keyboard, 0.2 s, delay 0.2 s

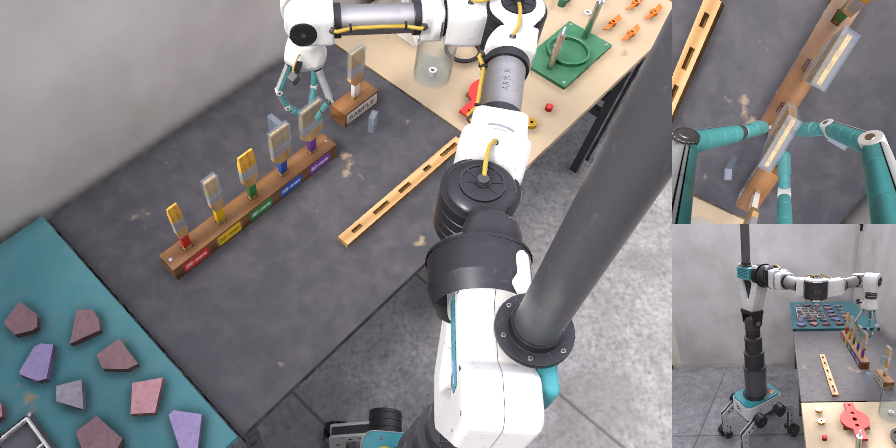R -56 1005 931, 1 100 0, -72 1 70, 32, tips 0 -26 199, 18 10 199, -18 11 199. Base. Camera 1188, 0 84 54, 100 0 0

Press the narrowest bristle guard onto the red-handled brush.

> d13 r40 w9 e1 z5
